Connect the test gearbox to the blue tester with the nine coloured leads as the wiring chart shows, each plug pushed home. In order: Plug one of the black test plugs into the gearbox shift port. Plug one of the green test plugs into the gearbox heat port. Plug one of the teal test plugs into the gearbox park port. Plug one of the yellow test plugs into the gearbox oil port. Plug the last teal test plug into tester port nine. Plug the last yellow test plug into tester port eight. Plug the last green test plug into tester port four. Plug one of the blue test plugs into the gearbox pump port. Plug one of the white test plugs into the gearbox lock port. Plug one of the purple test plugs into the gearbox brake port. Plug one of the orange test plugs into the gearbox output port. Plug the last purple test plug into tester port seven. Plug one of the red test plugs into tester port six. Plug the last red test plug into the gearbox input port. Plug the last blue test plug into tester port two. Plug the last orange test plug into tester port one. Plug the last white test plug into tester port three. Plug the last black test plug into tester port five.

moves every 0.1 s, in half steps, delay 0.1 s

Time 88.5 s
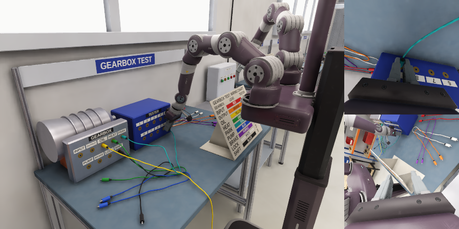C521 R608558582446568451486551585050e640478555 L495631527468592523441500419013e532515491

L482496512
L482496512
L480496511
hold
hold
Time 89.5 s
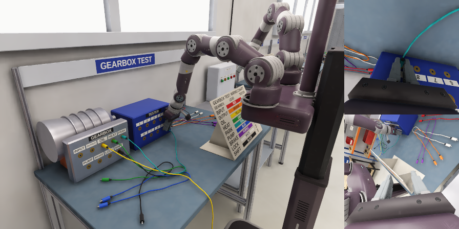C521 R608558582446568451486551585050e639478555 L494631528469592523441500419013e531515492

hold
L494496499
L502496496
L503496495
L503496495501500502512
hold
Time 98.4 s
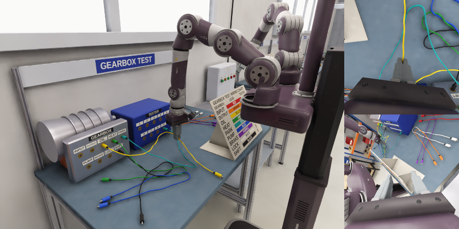C521 R607558582446568451486551585050e640478555 L506626483500600500419500442003e520500473

L453564537507492505500
L453562535507494505500
L455556533507494505500
L457548529507496505500
L469530519
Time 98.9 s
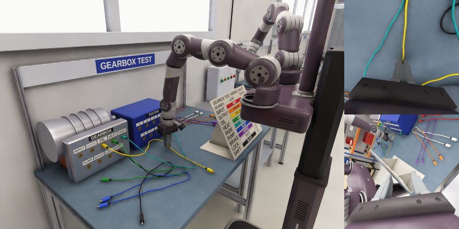C521 R607558582446568451486551585050e640478555 L494641492497600505422500437003e515518476

L486512508
hold
hold
hold
hold
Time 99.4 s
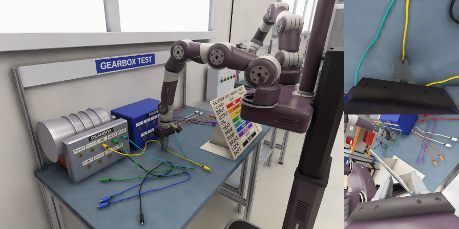C521 R607558582446568451486551585050e640478555 L492643494496600505422500437003e515520477

hold
L500498497500500500519
hold
hold
hold
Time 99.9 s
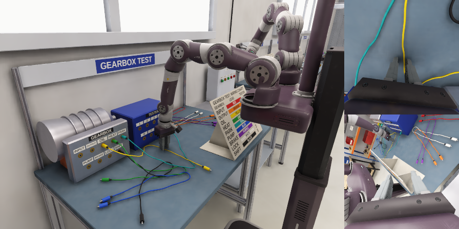C521 R607558582446568451486551585050e640478555 L492643493496600505422500437022e515520477

hold
hold
hold
L505454493501496502500
L508414491501490502500
L511422488501478502500
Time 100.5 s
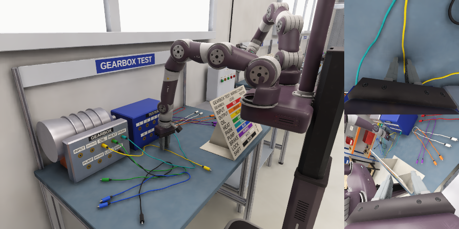C521 R607558582446568451486551585050e640478555 L492640493495600506423500436022e515517476

L514458486501468502500
L512482486502462503500
L510492487502460503500
L510494490502460503500
L508494491502462503500
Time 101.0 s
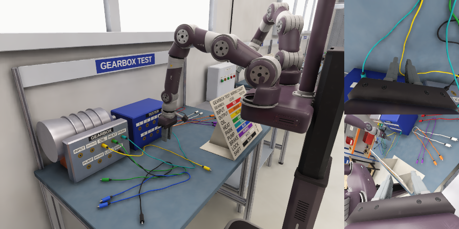C521 R607558582446568451486551585050e640478555 L495629490491599506444500417022e518505474

L508494491504462505500
L507496489502460506500
L505496491501460507500
L505496491499460506500
L505498493500460503500
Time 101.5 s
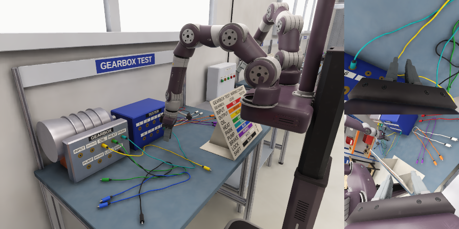C521 R607558582446568451486551585050e640478555 L496628489484599503479500402022e527506472

L503498495501460504500
L502498493501462504500
L505498491499462506503
L507498489499462506500e518506501
L507496489499462506500
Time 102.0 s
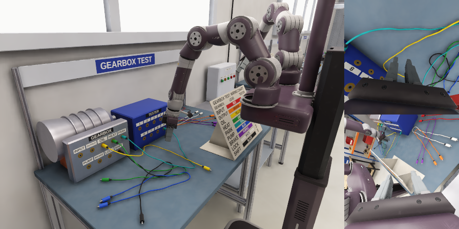C521 R607558582446568451486551585050e640478555 L497627487480598497514500401025e533508470

L508496488499460506500
L509496485498460504500
L510496484498462504500
L513496484497462505500
L513496484497462505500
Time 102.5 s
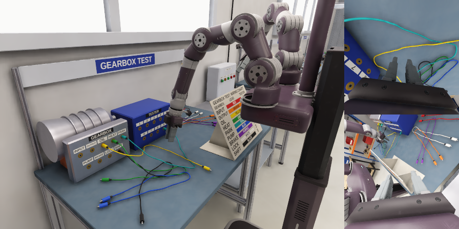C521 R607558582446568451486551585050e640478555 L499627484479597489545500411025e536509470

L515496480497462505500
L518498478497462505500
L523498477495462504500
L524498476497460502500
L527500473497460502500
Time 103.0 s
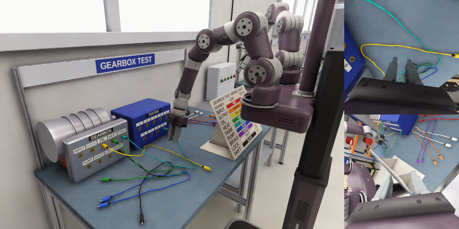C521 R607558582446568451486551585050e640478555 L504626479480595477575500434025e540510470

L528502470495462504500
L529502469494462502500
L533502468496462501500
L536504469496462501500
L535504467496462501500
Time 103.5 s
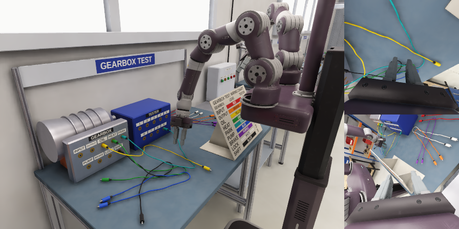C521 R607558582446568451486551585050e640478555 L511627472488594468594500465025e542510469

L535504467496460501500
L535504467496460501500
L538506467494462499500
L536506469494462499500
L536506469494462499503
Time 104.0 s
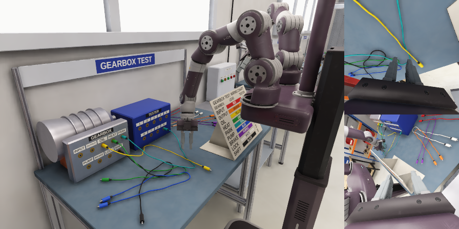C521 R607558582446568451486551585050e640478555 L521628464500592462600500499025e542511468

L536506469496462498500
L536506471496462498500
L536506471497460500500
L536506471497460500500
L534506473496462498500
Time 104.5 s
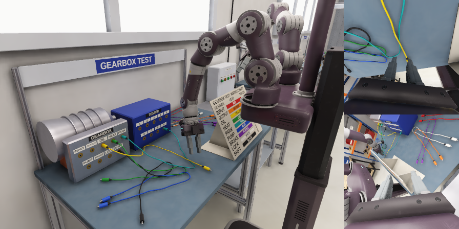C521 R607558582446568451486551585050e640478555 L530630457514591461594500535028e540512464

L531506475496466498500
L520504484499478498500
L509500493
L502498496500498500500
hold
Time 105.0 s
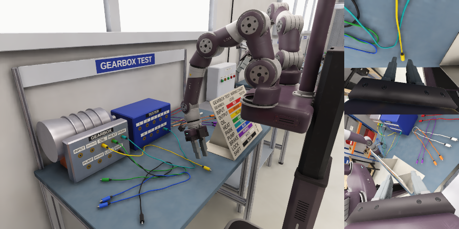C521 R607558582446568451486551585050e639478555 L535631453523590463585500553028e539513462

hold
L502500499
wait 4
L500498497
L502498496
hold
hold
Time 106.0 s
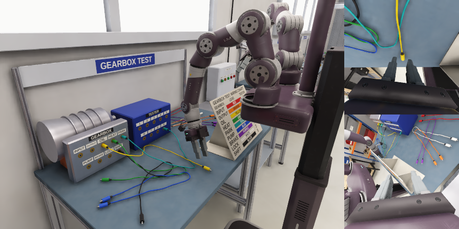C521 R607558582446568451486551585050e639478555 L535631453523590463585500553028e539513462

hold
Re500498500 L517520479500502500500e516518485
Re500496500 L533538464500504500500e527536476
Re500496500 L529544469502504499500e519540482
L511536488
L500528497
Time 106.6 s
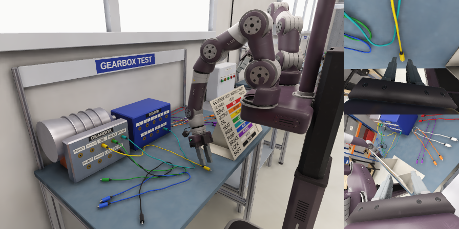C521 R608558582446568451486551585050e640478555 L540637448523590462586500551028e543519459

L499518498
hold
hold
hold
L502500499500500500472
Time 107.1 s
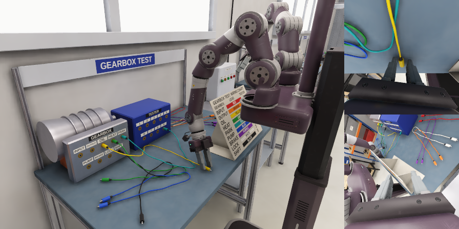C521 R607558582446568451486551585050e640478555 L540642448523590463586499551028e542523459

hold
hold
hold
hold
L500498497
hold
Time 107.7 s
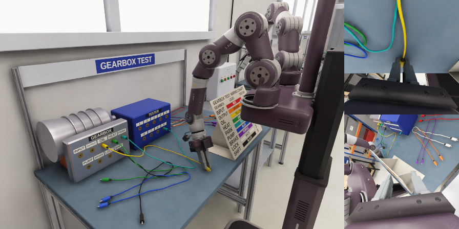C521 R607558582446568451486551585050e639478555 L540642448523590462586499551013e542523459

hold
hold
L496458498500506500500
Re500502500 L489422499501514502500e506426501
Re500504500 L476432502500524500500e493434513
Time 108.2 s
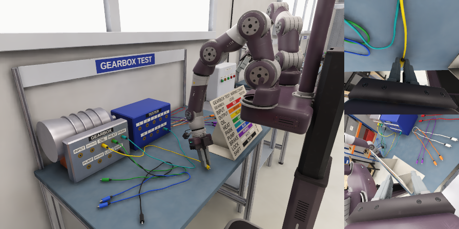C521 R607558582446568450486551585050e639478555 L539634448520590462588500547013e543515459

L467466503497532500500e489472519
L459488507497538500500e497494515
L458492508500540500500e503498510
L461492508500540500500e503498508
L463492509500540500500e505498506
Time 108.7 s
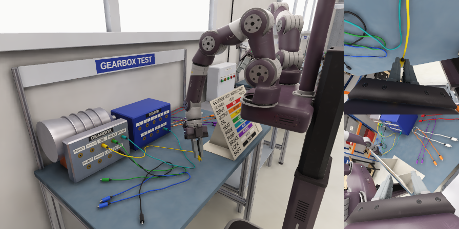C521 R607558582446568451486551585050e639478555 L529629450508590457599499516013e542511462

L463492509501540502500e505498506
L463492511501540502500e504498505
L464492513500540500500e505498506
L464494513500540500500e504498505
L466494515501538502500
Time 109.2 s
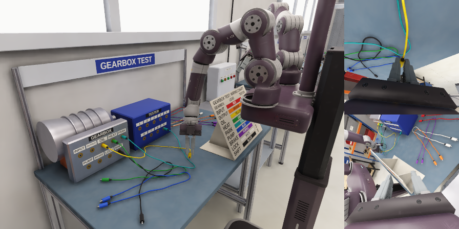C521 R607558582446568451486551585050e639478555 L519627454492590457598499480013e543510464

L468494515501538502500
L470492516500540500500
L471492518500540500500
Re500502500 L472492522501540502500e502494506
L473494524501540502500
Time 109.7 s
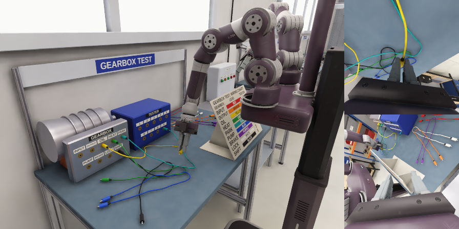C521 R607558582446568451486551585050e639478555 L511626459477590463585500447013e544509464

L474494526500538500500
L476492524500538500500
L477492526501538502500
L478492527501540502500
L479492532500540500500
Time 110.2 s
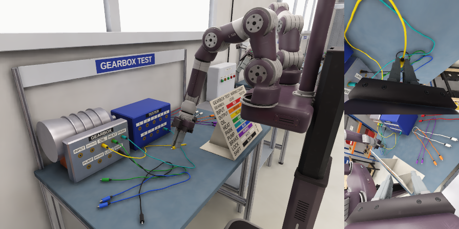C521 R607558582446568451486551585050e639478555 L505624466466590472564500423013e545508464

L482492535500540500500
L481494538500538500500
L484494538501538502500
L486492540501538502500
L485490542500540500500
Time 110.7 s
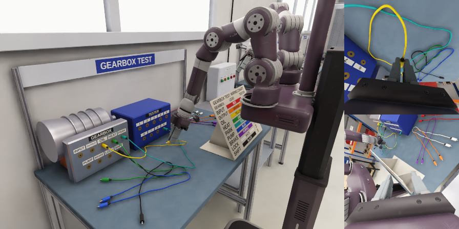C521 R607558582446568451486551585050e639478555 L500623477457590487529500404013e547508464

L486492544502540499500
L488494546502540499500
L491492546500540500500
L492492547501540502500
L495492548503538500500
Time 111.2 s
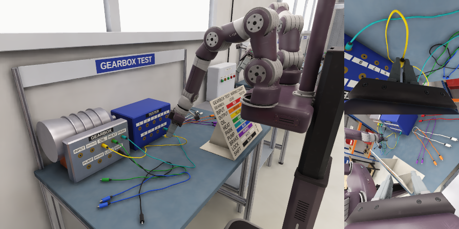C521 R607558582446568451486551585050e639478555 L497621489456590502493499400013e547508465

L496492547502538499500
L495492545500540500500
L495492545500540500500
L496492547502540499500
L496492547503538500500
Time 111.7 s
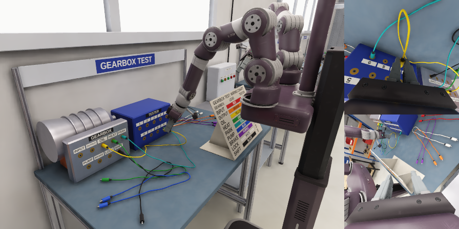C521 R607558582446568451486551585050e640478555 L496619502460590518458499409013e545508467

L499494544503538500500
L498492540500536500500
L499494524500524500500
L499496508
hold
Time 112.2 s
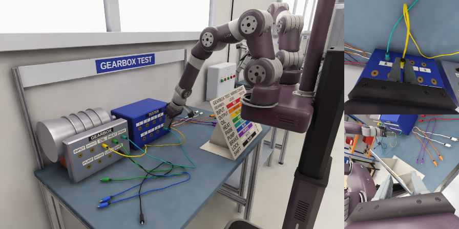C521 R607558582446568451486551585050e640478555 L495619511465590527437499422013e543508469

hold
hold
hold
L491524505
L480548511
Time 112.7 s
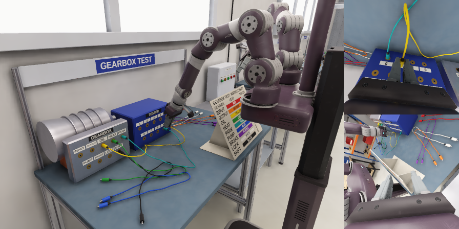C521 R608558582446568451486551585050e640478555 L495620511465590527438500422013e542510469

L474558513
L476552512
L479534512
L483516511
L486502508
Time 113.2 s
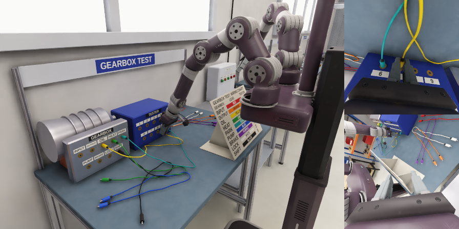C521 R607558582446568451486551585050e640478555 L489631515465590527438500422013e538521473

L489498506
L489496506
L492498506
L492498503
hold
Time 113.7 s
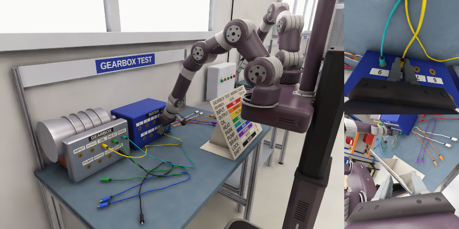C521 R608558582446568451486551585050e640478555 L487632517466590527438500422013e535521475

hold
L491498505501502502500
L488498507
L485498510
L483498511
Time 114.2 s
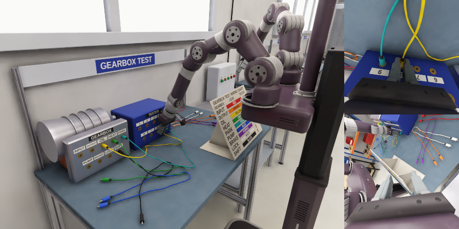C521 R608557582446568451486551585050e640478555 L487632517466590527437500423013e534521476

L483498511501500502500
L483498511
L486498508
hold
hold
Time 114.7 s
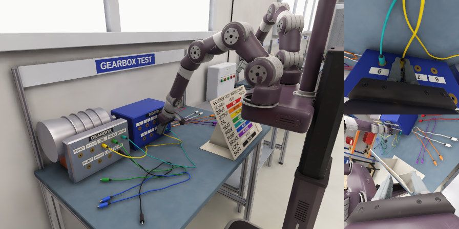C521 R608557582446568451486551585050e639478555 L486632518467590527437499423013e532521477

hold
L496498501
L503498495
hold
L503498495502500499513
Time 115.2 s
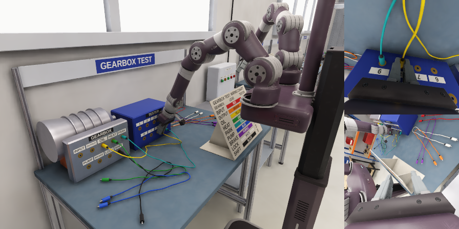C521 R607558583446568450486551585050e639478555 L486632518466590528437499423013e534521476

hold
L503498495500500500500
hold
hold
hold
L513460482
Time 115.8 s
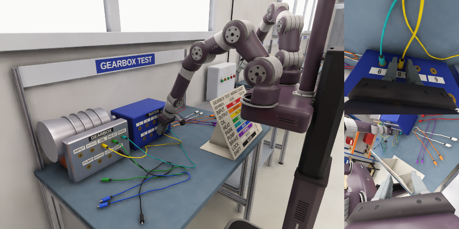C521 R607558582446568451486551585050e640478555 L486632517466590528437500423026e534521475

L524424463501498502500
L516422436501494502500
L497446413501490502500
L481462400502488503500
L476468396502486503500
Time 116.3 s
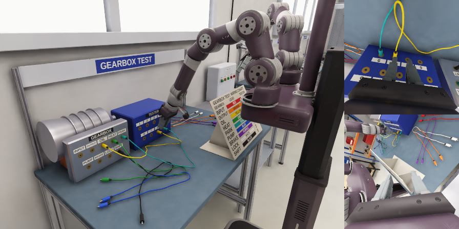C521 R608558582446568450486551585050e640478555 L489618506464589527440500420026e540509465

L476470396502484503500
L478470395502484506500
L479470399502486506500
L480472404502486506500
L474480403503486508500
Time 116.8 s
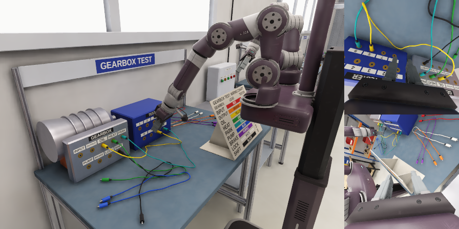C521 R607558582446568450486551585050e640478555 L481609477456586525451501413026e547504446

L464486401503486510500
L456492397504486512500
Re500502500 L453496397503486510500e473500460
L449504400502484509500e462508459
L445516406502484509500e453520461
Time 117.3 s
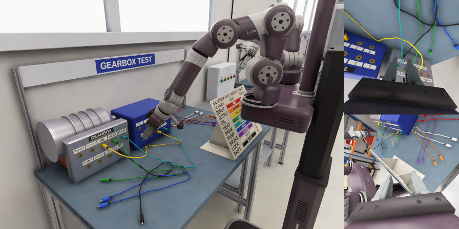C521 R607558582446568450486551585050e640478555 L472606455448582523460501408026e544503437

L441534419501484507500e448538467
L432550431501482507500
L431564445499482506500
L430568454499482506500
L432572460499482506500
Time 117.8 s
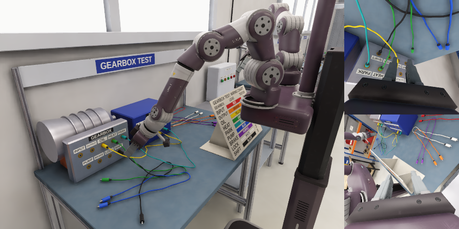C521 R607557582446568451486551585050e640479554 L456617436440578517474501404026e530514429

L434572466499484506500
L454550475498488504500
L480522488
L496500495
hold
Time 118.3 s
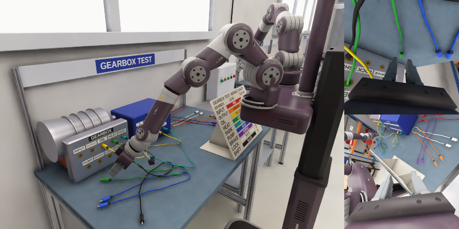C521 R607557582446568451486551585050e640479554 L442632429437577510484500401026e522533427

hold
hold
hold
hold
L502498499
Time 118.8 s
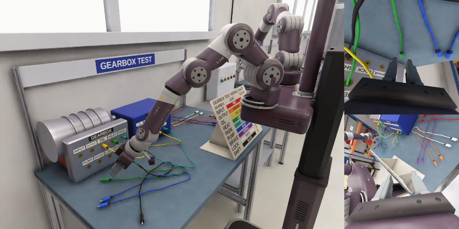C521 R607558582446568451486551585050e640479554 L442632429437577509485500401026e522533427

hold
L503496500
hold
hold
L502500499
hold
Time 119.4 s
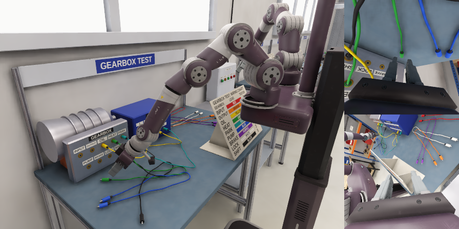C521 R607558582446568451486551585050e640479554 L442632429437577509485499401026e522533427

L480510501
L451524506503498500500
L454534506
L477536503
L497528500
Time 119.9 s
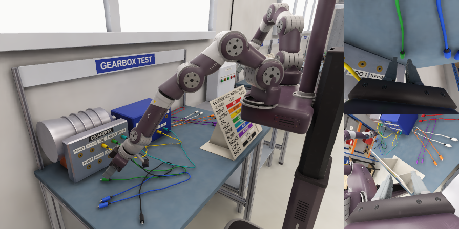C521 R607558582446568451486551585050e640479554 L435637430437577510485501401026e515540428

L503516498
L504508499
hold
hold
L502500499500500500474
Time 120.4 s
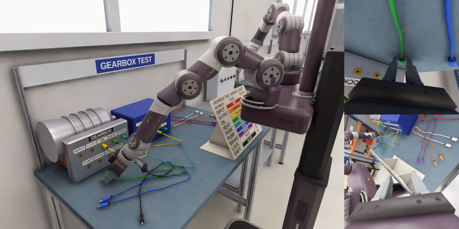C521 R607557582446568451486551585050e640479554 L435641430436577510485501401026e515543428

hold
hold
L502498499
hold
hold
L516460482500502500500
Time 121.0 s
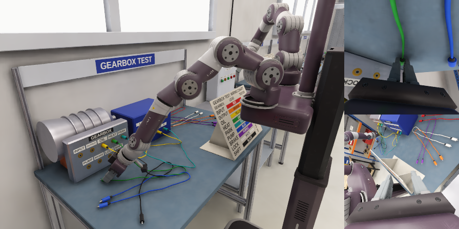C521 R607558582446568451486551585050e640479554 L434641430436577510485501401013e515543428

L527422466500504500500
L514402460500508500500
L496402463500510500500
L491398479499512498500
L500398503500512497500
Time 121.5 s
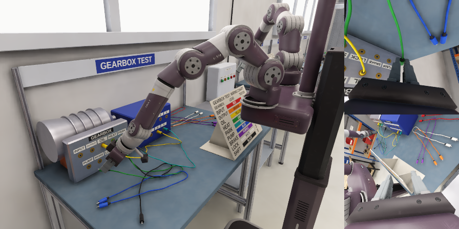C521 R608557582446568451486551585050e640479554 L436621422437576513480500402013e516525422

L521406532
L541424557500506500500
L554454577500508500500
L561482589500510500500
L560496595500512500500
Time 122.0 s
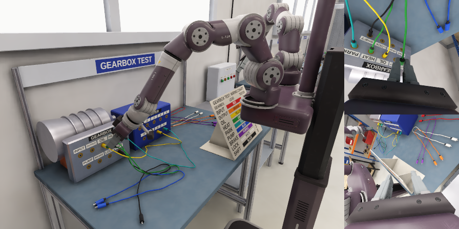C521 R607558582446568451486551585050e640479554 L446603437438577517472500404013e524504429

L559500594500514500500
L559498594502514499500
L560496595502514499500
L562494597502514499500
L560494598503514500500
